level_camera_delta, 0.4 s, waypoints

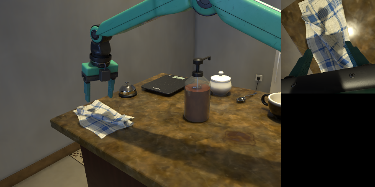R -164 300 748, -18 98 11, 83 9 55, 73. Camera 1386, -2 37 93, 100 7 0

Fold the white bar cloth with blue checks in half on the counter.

R540512482493462480506
